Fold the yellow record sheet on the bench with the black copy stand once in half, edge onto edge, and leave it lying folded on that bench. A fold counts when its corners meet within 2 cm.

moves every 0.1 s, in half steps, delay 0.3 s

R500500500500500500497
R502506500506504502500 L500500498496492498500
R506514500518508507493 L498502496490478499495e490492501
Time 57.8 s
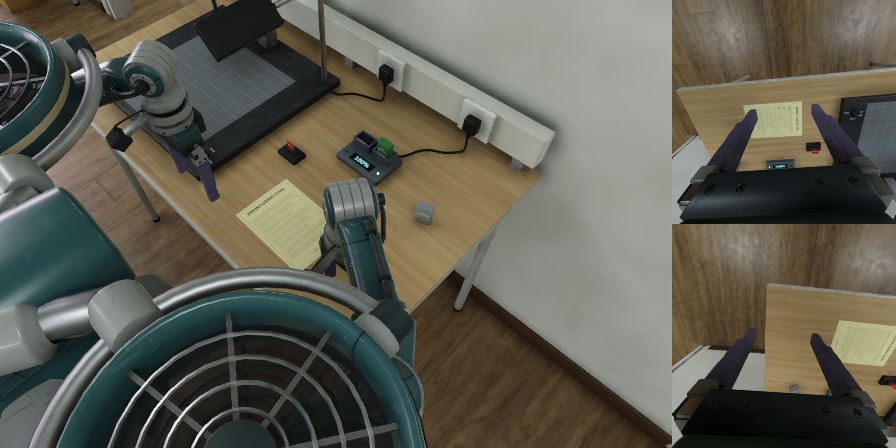C556 R503676335500600500430500571080e508622280 L438661381500600500430500571080e386621382

R508520498527512511500 L498502496484468497500e484484501
R508520498531512510493 L500502496482464497500
R508516502531512510500 L502500498482464497500e486490501
R510512501531514512497 L504500498482464497496
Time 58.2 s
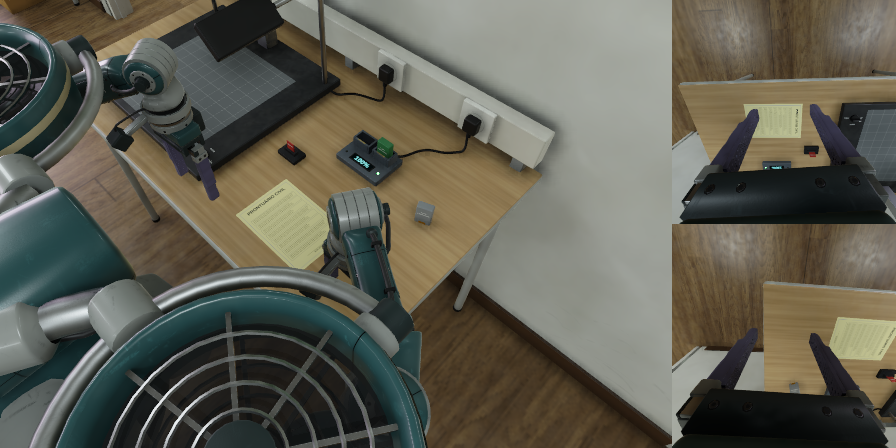C556 R504677335498600507432493573073e510623277 L438661381501600496424503564075e385621382

R512508503529514512500 L506498500482464497500
R512506503529514512497 L508498500482464497500
R512502503529512510500 L510496501484464497500
R512500501531512510496 L512496503484464497495
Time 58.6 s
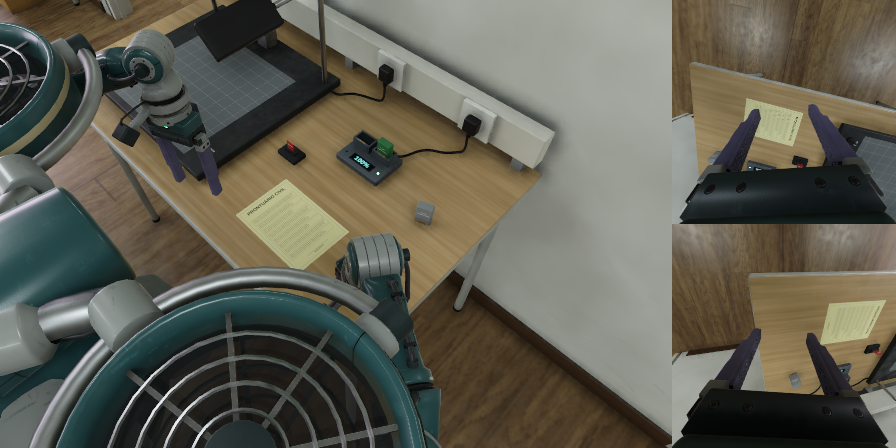C556 R506680335492596528440473575066e513628264 L438661380506599484411512543071e383618382

R512496501531512510500 L512496505482464497500
R514494501531514510497 L514494507482464497500
R516488501531514512500 L517492509484464495500
R518488499531514512497 L519492511484464495496
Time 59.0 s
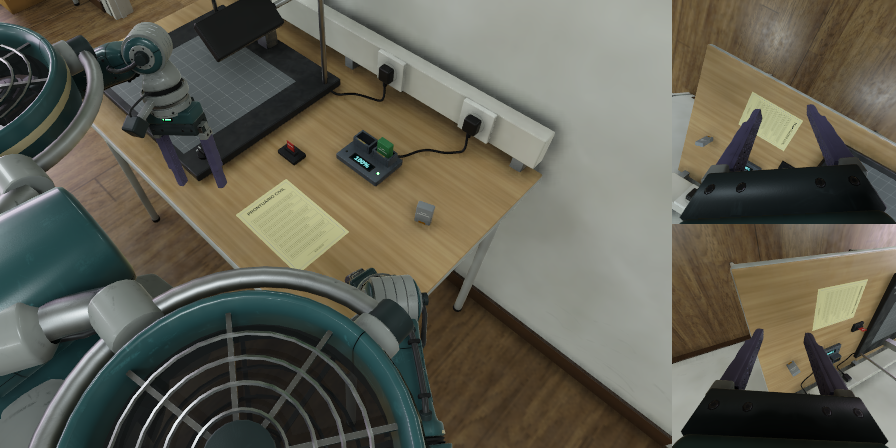C556 R508681335488587547449454573059e514632253 L440661381512596475403517519066e382619382

R518484497529512510500 L519492513482464497500
R518482497529512510496 L519490517482464497500
R520480497531512510500 L519490519482464497500
R520478495531514512497 L521490521484466497495
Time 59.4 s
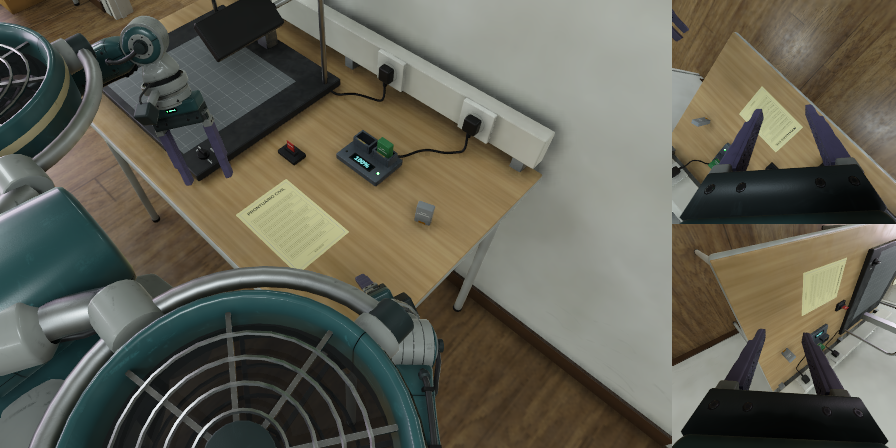C556 R511679335487575565460436566053e513634242 L444659383522592468402521492062e381620382

R522476493531514512500 L521490521484466497500
R522474491529514510497 L523488525484464497500
R523474489529512510500 L522488527482464497500
R521472487531512510496 L522488531482464497496
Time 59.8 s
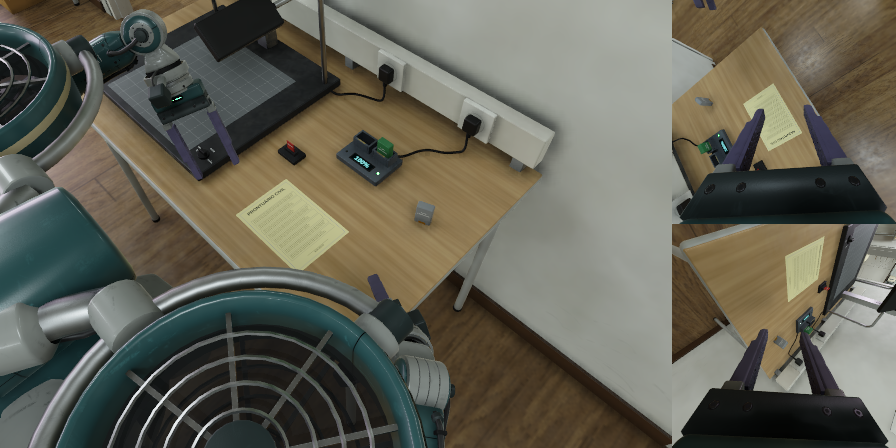C556 R515674334488560579471422555047e510635233 L447657386532587463408520467057e382620382

R525470485531514510500 L522488533484464497500
R525468483531514510497 L522488535484464495500
R527468482531514512500 L522486537484464495500
R527468480531512512497 L520488541484464497495
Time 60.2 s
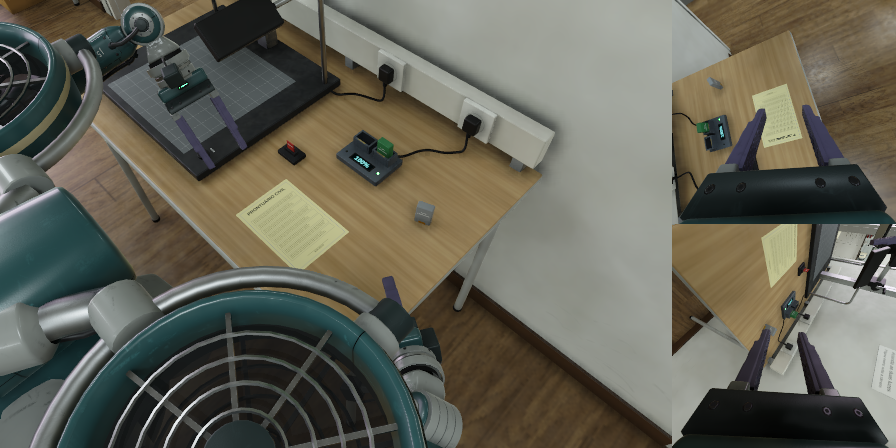C556 R519669332492542590481410540040e508635226 L452655392543582462419516444053e384620382

R527466476531512510500 L521488545484464497500
R526464472531514510496 L521488547482464497500
R528466470531514510500e455554485 L519488547482464497500
R528466468531514510500e451562491 L517488549484464497500
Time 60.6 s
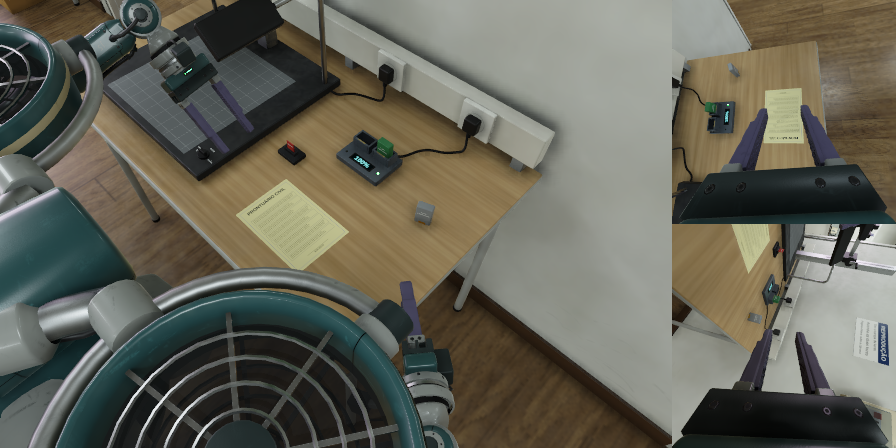C556 R524663328498523597491403522034e503638221 L456652399553577464435510424048e386620382

R524476473523510509500e460550496 L512492539488472497500
R513488485512506505500 L507496522494484498497
L502498506498494500497
L500500500502500500497
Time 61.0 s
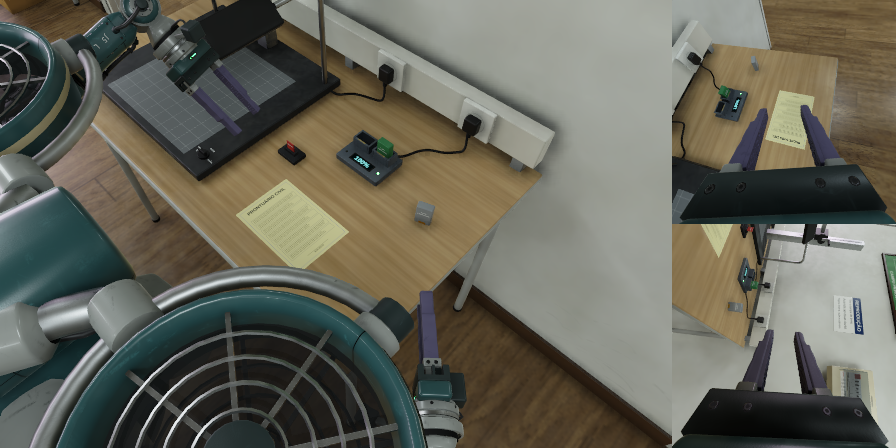C556 R530656322506503600499400503030e495648217 L459650408563571469455501411048e390619382

L500500500502500500497
hold
L500500500500500500500
hold
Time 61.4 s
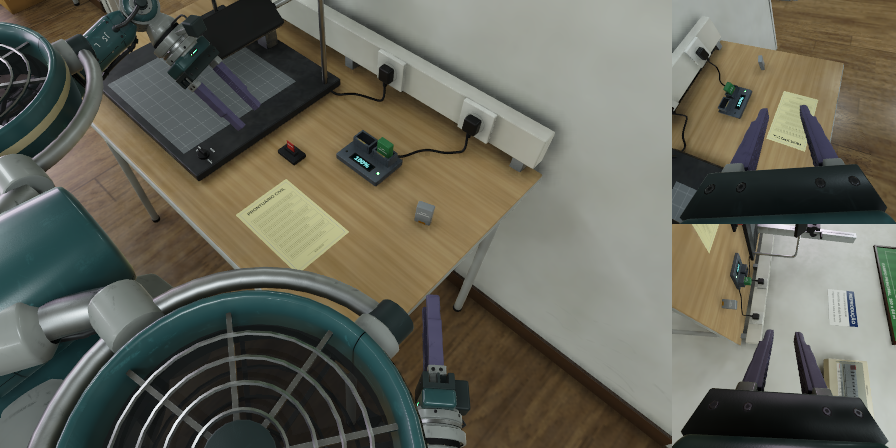C556 R531655321508500600500400500030e493651217 L460650410565571471459500409045e391618382

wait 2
R500502500 L500504500
R500508498e500508498 L500510500e502506500
R500520498e500520498 L500520500e502516500
R500532500e502532500 L500530500e502530500
R500540500e500540500 L500540500e502540500
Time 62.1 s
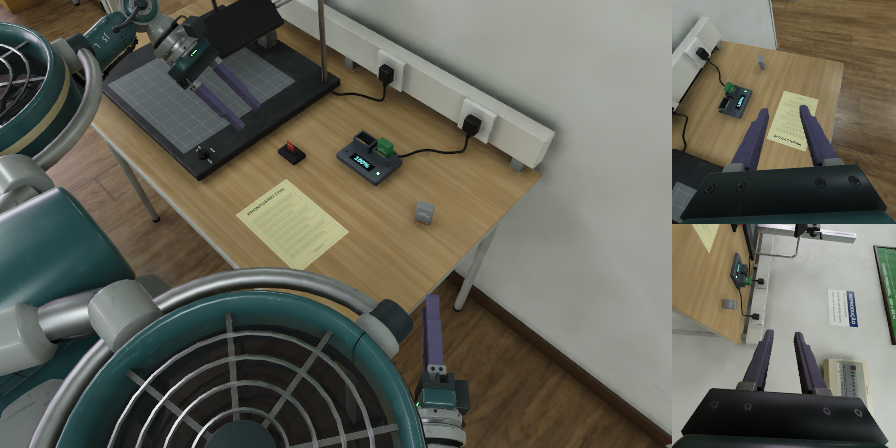C556 R531656321508500600500400500030e493651217 L460650410565571471459500409045e391619382

R500548500e498548502 L500550500e500548500
R500558500e496554504 L500558500e498552500
R500558500e496554504 L500558500e498552500
R500548500e500546500 L500548500e500546500
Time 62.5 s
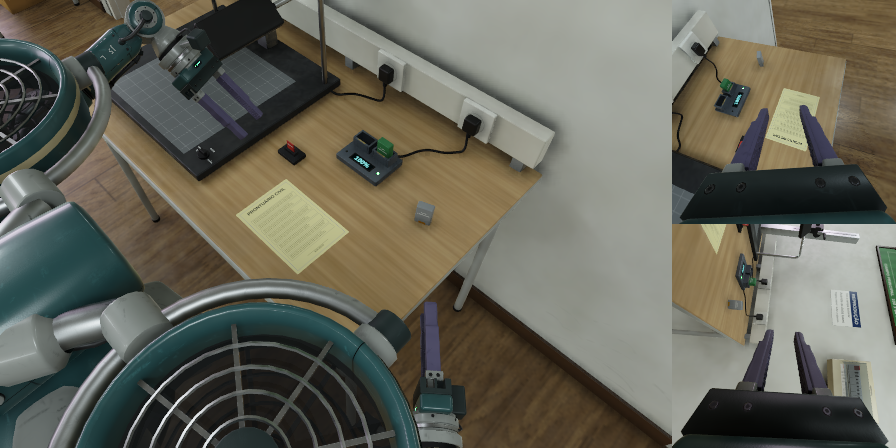C556 R531662321508500600500400500030e493657217 L460657410565571471459500409045e391624382

R500546500e500546500 L500546500e500546500
R500544500e502544500 L500544500e500544500
R500546500e500546500 L498546500e500546500
R500542500e502544500 L500542500e502544500
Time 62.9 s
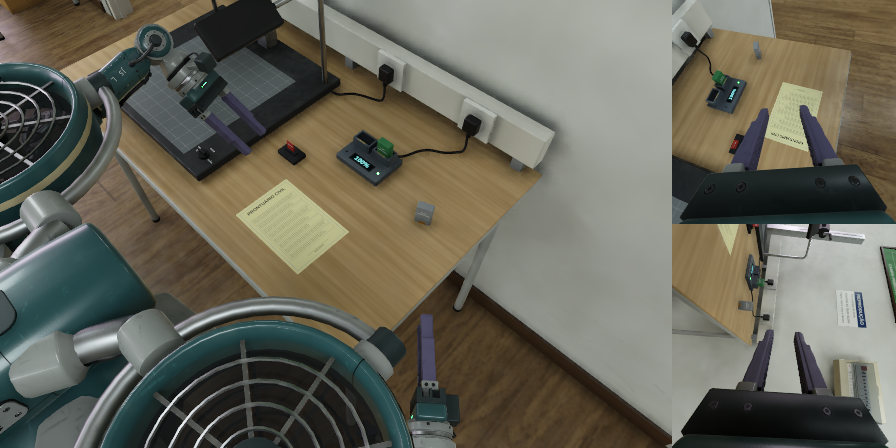C556 R531672321508500600500400500030e492667218 L460667410565571471459500409045e391633382

R500546500e500546500 L500546500e502546500
R500544500e500544500 L500544500e500544500
R500544500e500542500 L500544500e500544500
R500542500e500542500 L500542500e500542500
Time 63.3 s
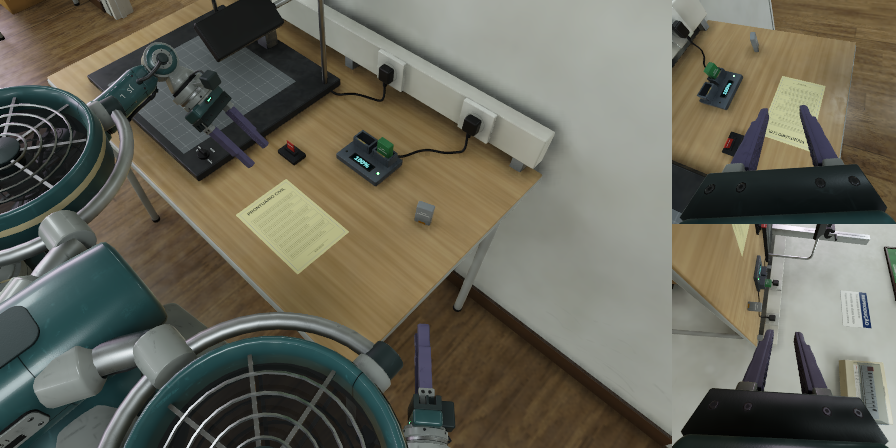C556 R531681321508500600500400500030e492676218 L460676410565571471459500409045e391642382

R500540500e502542500 L500542500e500542500
R500544500e500544500 L500544500e500544500
R500544500e502544500 L500542500e500544500
R500548500e500546500 L500548500e500546500
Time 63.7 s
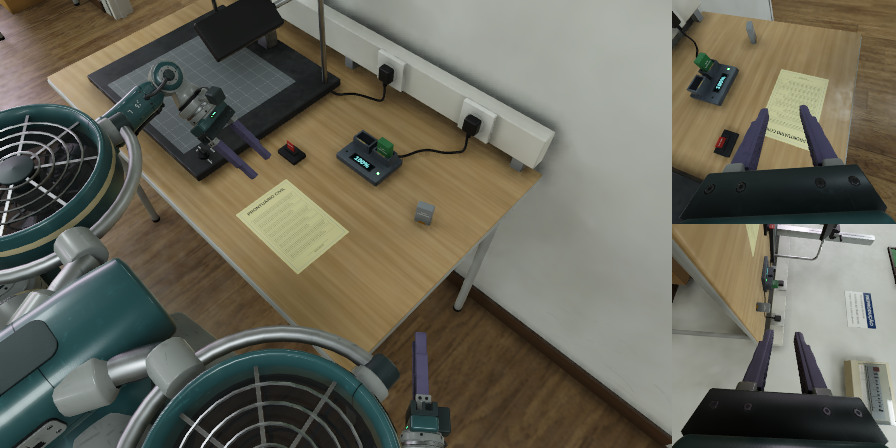C556 R531690321508500600500400500030e492684218 L460685410565571471459500409045e391651382

R500546500e500546500 L500546500e500546500
R500546500e500546500 L500546500e500546500
R500544500e500546500 L500544500e500546500
R500546500e500546500 L500546500e500546500
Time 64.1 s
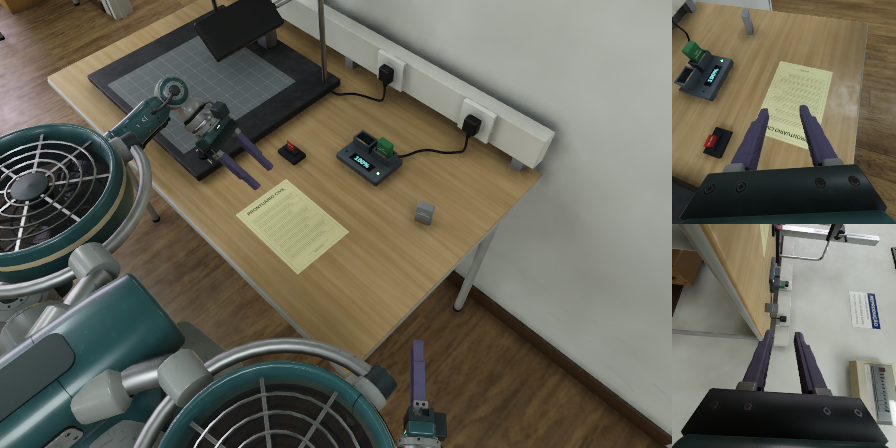C556 R531699321508500600500400500030e492693218 L460693410565571471459500409045e391660382

R500546500e500546500 L500546500e500546500
R500548500e500546500 L500546500e500546500
R500542500e502542498 L500542500e502544500
R500534500e504538496 L500534500e502540500
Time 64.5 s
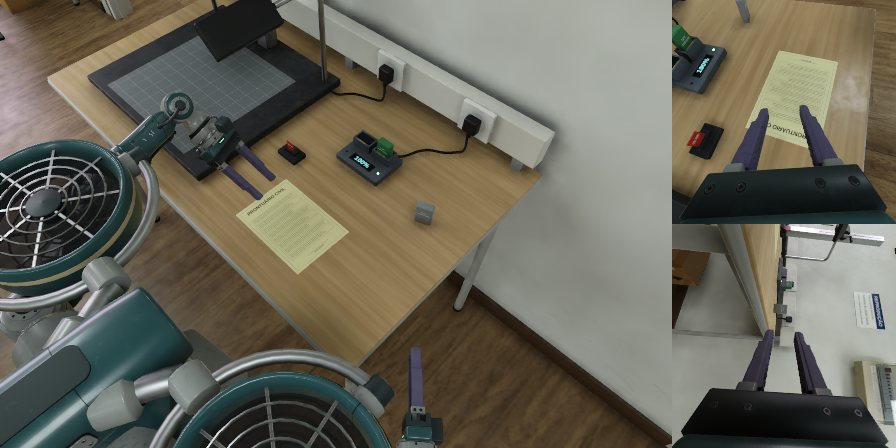C556 R531708321508500600500400500030e492702218 L460702410565571471459500409045e391668382

R500522500e504528496 L500524500e502530500
R500512500 L500512500
hold
hold
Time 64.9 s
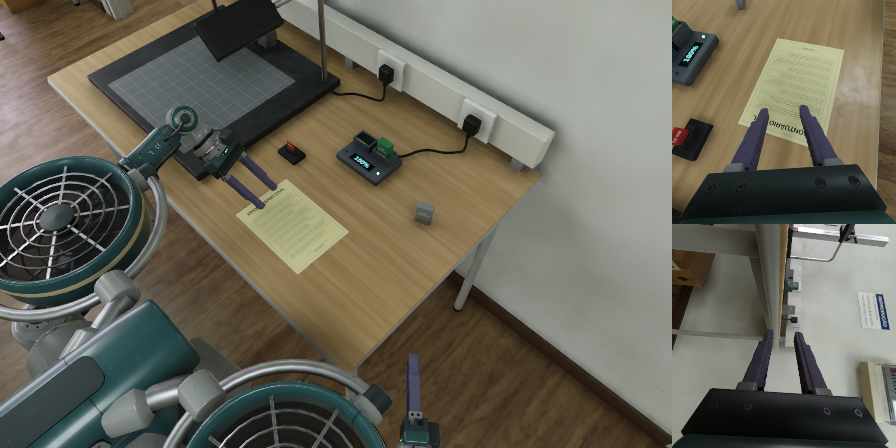C556 R531715321508500600500400500030e492710217 L460710410565571471459500409045e391677382

L500512502
L500522502
L502520502
hold
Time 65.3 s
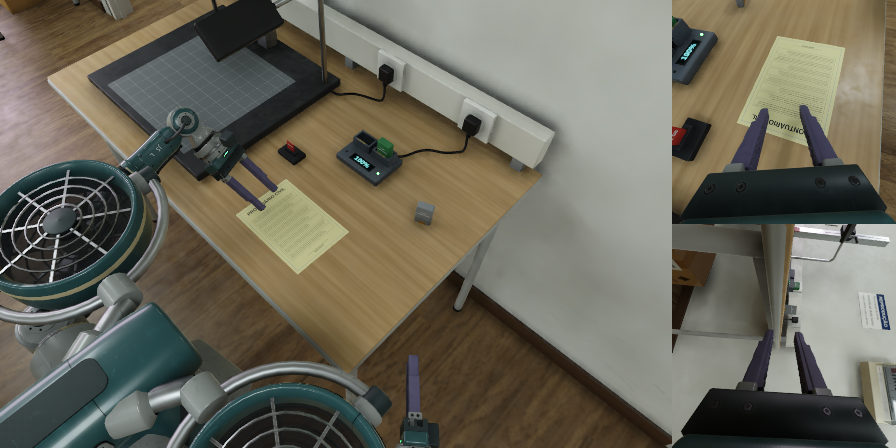C556 R531716321508500600500400500030e492712217 L460711410565571471459500409045e391679382

hold
hold
hold
L500502500
hold
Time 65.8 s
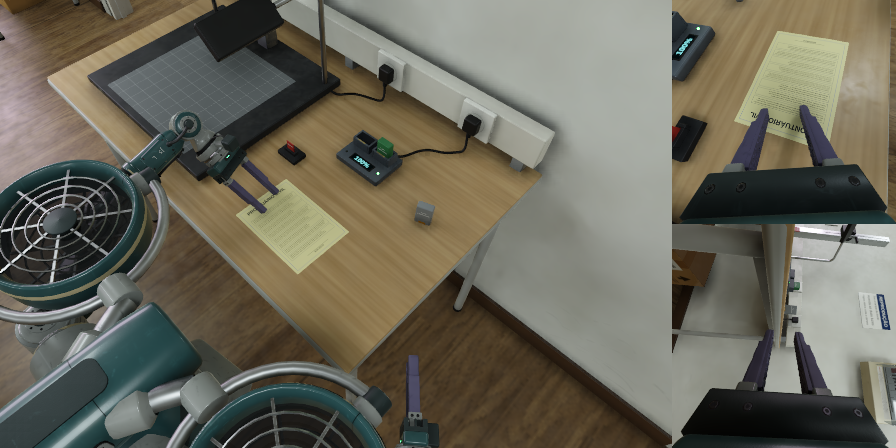C556 R531716321508500600500400500030e492712217 L460714410565571471459500409045e392680382

L500504500
L500504500
hold
L500502500
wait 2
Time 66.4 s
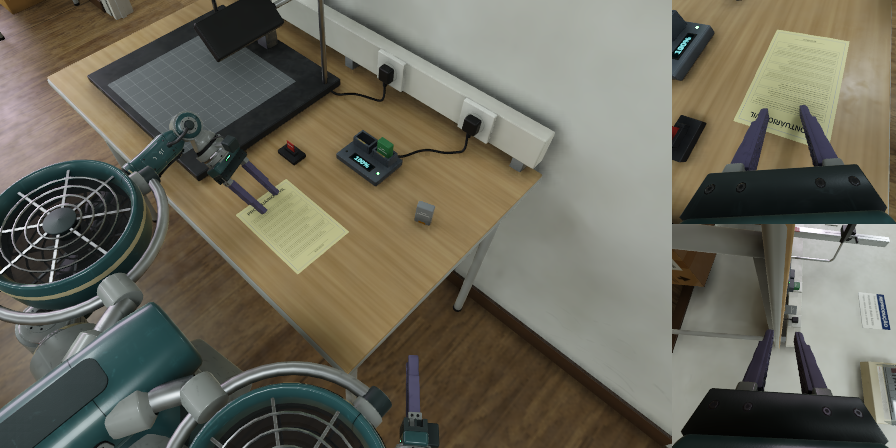C556 R531716321508500600500400500030e492712217 L460714410565571471459500409045e391680382

hold
hold
L500502500
hold
hold
L498502500
hold
L500504500
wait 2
L500504498
L507504486500494502500
L514502471500488502500
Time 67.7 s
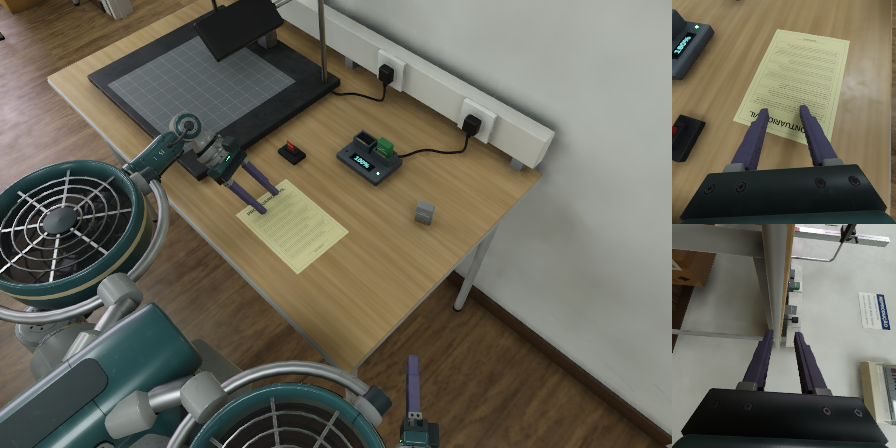C556 R531716321508500600500400500030e492712217 L460715410565570471459500409045e391681382

L520504457500482502500
L521504451500480500500
L523504449500478500500
L527504444500478500500
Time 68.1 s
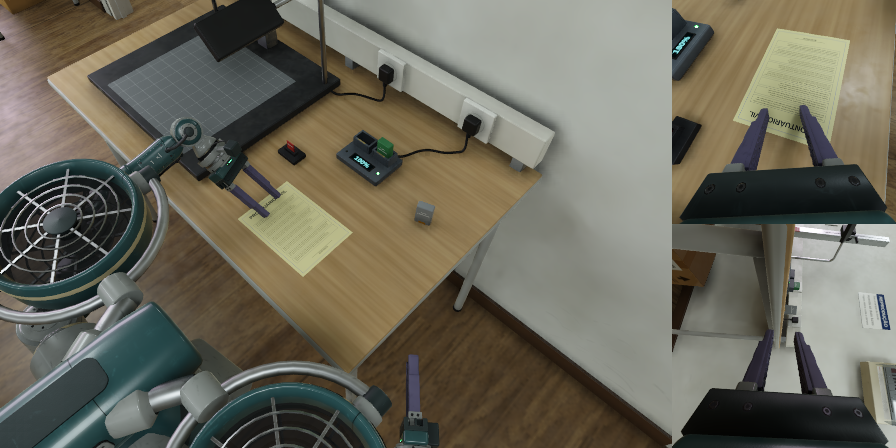C556 R531716321508500600500400500030e492712217 L462715407566571474463500407045e387682382

L529504440500476500500
L530504436498476500500
L530504434498474500500
L532504434500474500500
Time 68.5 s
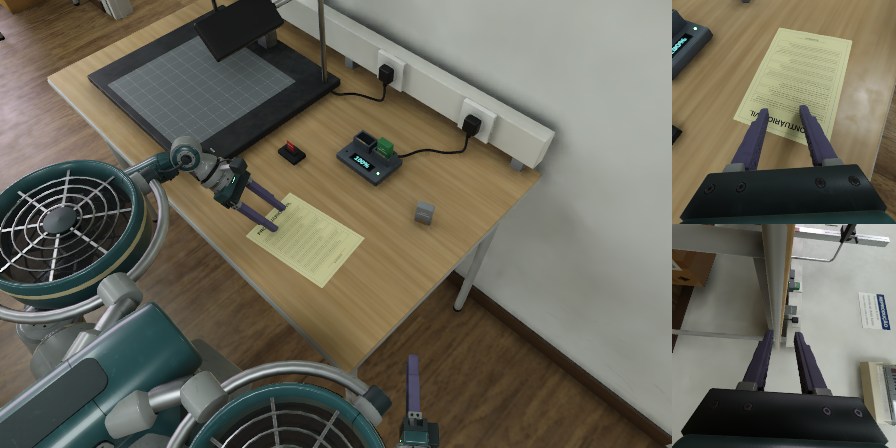C556 R531716321508500600500400500030e492712217 L467715398569571485478501403045e378684381

L534504432500474500500
L536504432500474500500
L536504432500474500500
L536504432500472500500
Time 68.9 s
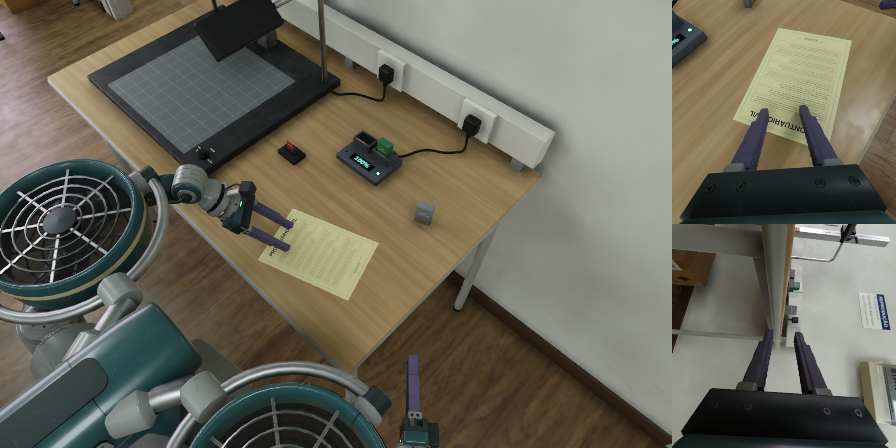C556 R531716321508500600500400500030e492712217 L472715386570571497495501400045e376683381

L536504434500472500500
L536504436500474500500
L537504438500476500500
L535504440500476500500
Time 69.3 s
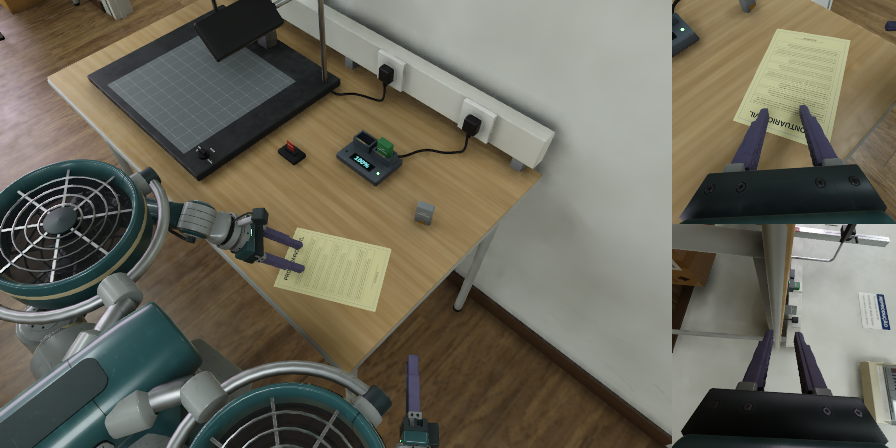C556 R531716321508500600500400500030e492712217 L479715373570571510513501401045e383683382

L533504442500476500500
L531504446500478502500
L529504450500480502500
L526504456500482502500
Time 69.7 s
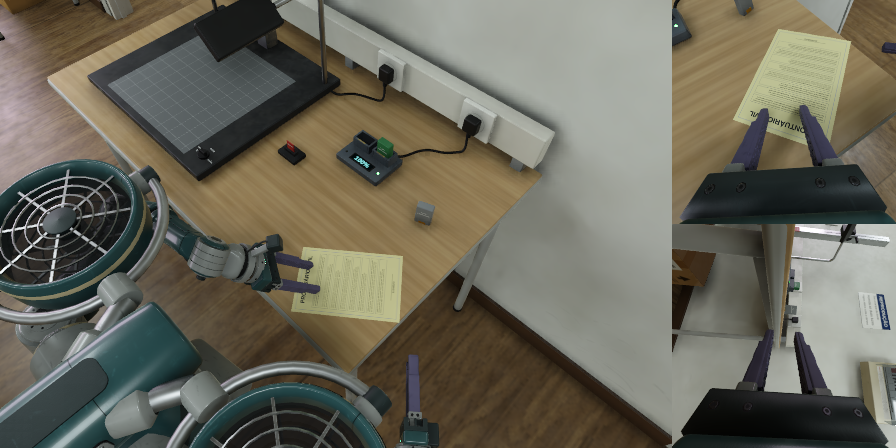C556 R531716321508500600500400500030e492712217 L486715362568570521529500404045e398683380

L516504473
L507504488
hold
hold
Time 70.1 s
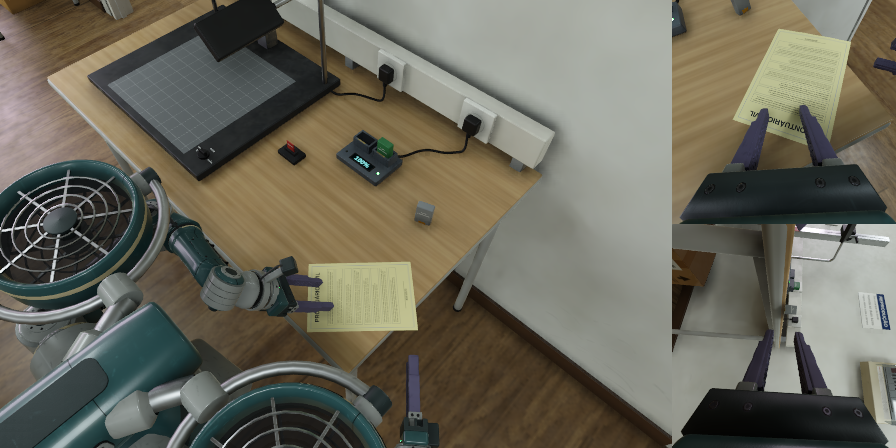C556 R531716321508500600500400500030e492712217 L492715353565570529541500409045e413683375

hold
R499500512 L500498500
R497500526500502498500e505512516 L498494502500502500500
R500498540e512514527 L493492510500514500500
R501498546500502500496 L485494523500528502500
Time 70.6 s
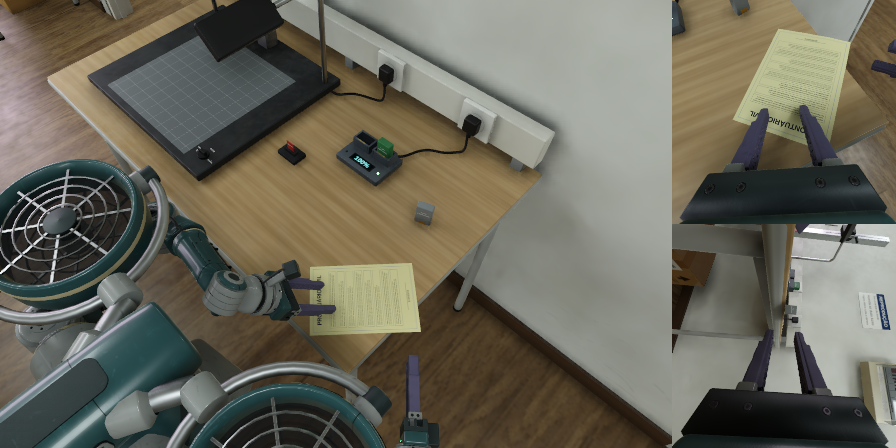C556 R531716321508500600500400500030e493712218 L492715352565570530541500409045e416683374

R503500550 L480498531500536502500
R505502548500500500488 L480500531500540500500
R504500542 L478502529498540500500
R504500538500500500480 L480502527498536500500
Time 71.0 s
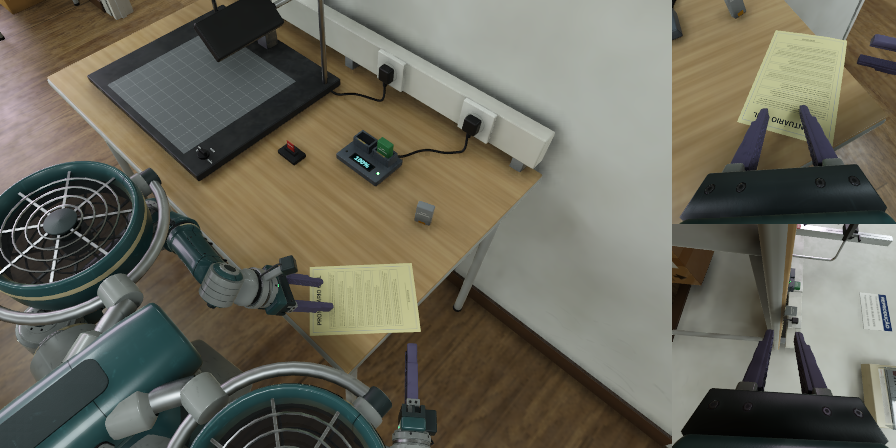C556 R531716328509500600500400500030e495714222 L491714354566571524533501406045e411683376

R502500530 L487506517500524500500
R503500522 L494510506
R503500510 L500510500
hold
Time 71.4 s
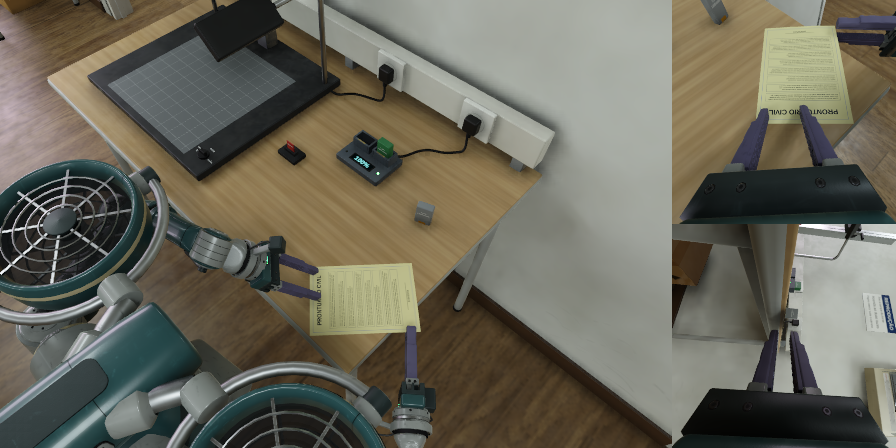C556 R531716336508500600500400500012e498715229 L487714359570571506508500400045e396684381

hold
R498502498500500500491
hold
hold
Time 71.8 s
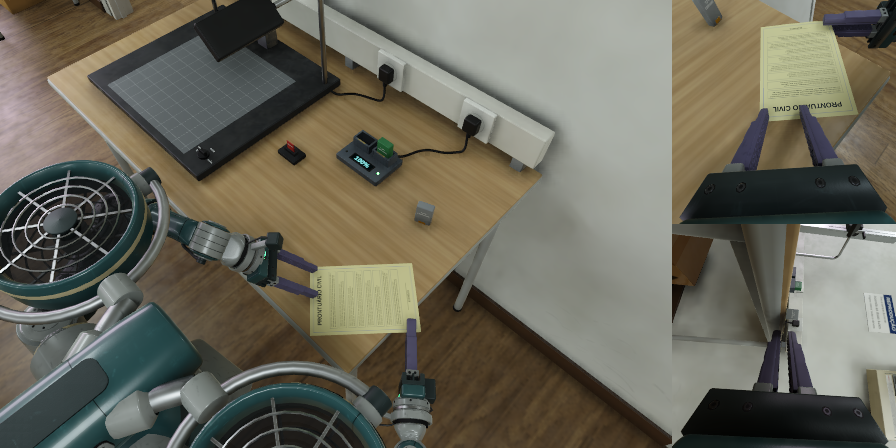C556 R532716339509500600500400500009e499715231 L486715360571571502503500400045e394685381

hold
hold
hold
hold
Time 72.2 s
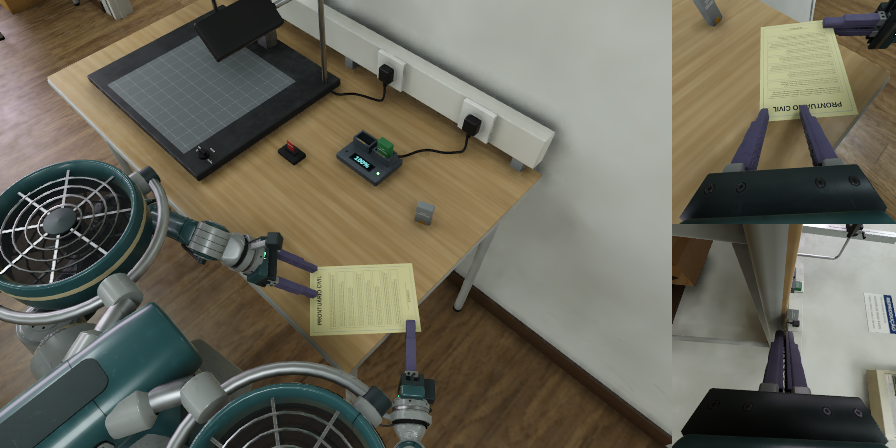C556 R532716339509500600500400500002e499715231 L486715360571571502503500400045e394685381

hold
R500488500499500484500
R500476500500500470500
R498468500500500460500
R496468500502500460500
R492468500502502460500
R490470499502500460500
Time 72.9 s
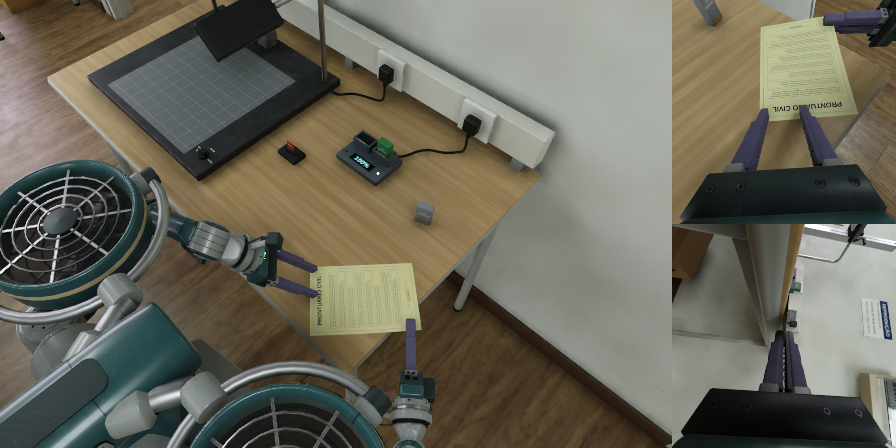C556 R532714339509499600491400500002e499715231 L486715360571571502503500400045e394685381

R488472499502500460500
R486474499502500460500
R484474499502500460500
R482474499502500458500
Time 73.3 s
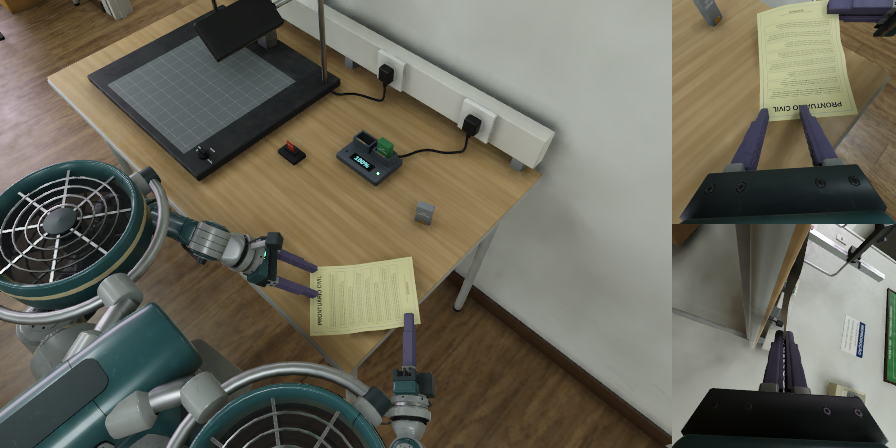C556 R530708339508496600464407499002e499715231 L486715360571571502503500400045e394685381

R482474499502500460500
R478476501502500460500
R476478499500500460500e504492494
R476480499500500460500e504492494
